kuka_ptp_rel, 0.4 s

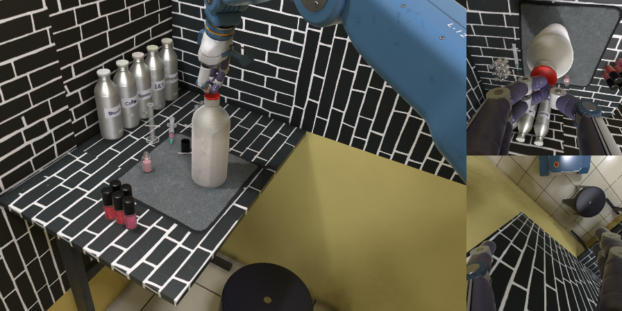R joints 158 0 92 0 -65 -90, 548 -226 444, 0 0 -100, 0 100 0, 126, tips 0 -75 146, 12 74 147, -12 74 147. L joints 113 13 45 -6 -52 -53, 754 363 271, 25 6 -97, -70 70 -14, 0, tips 0 3 144, 12 -5 145, -12 -6 146. Torso joints 842. Camera -39 563 703, 75 -26 -61, -28 -96 7

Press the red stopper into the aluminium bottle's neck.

R: PTP_REL {A1 -0.47, A2 -0.20, A3 -0.61, A4 0.14, A5 -0.25, A6 0.02}
L: PTP_REL {A1 -1.45, A2 -0.02, A3 -0.93, A4 0.42, A5 0.31, A6 -0.23}
L: SET_thumb({thumb_x 0.0, thumb_y -10.0, thumb_z -6.1})
L: SET_index({index_x 0.0, index_y 7.5, index_z -3.7})
L: SET_middle({middle_x 0.0, middle_y 7.8, middle_z -4.2})
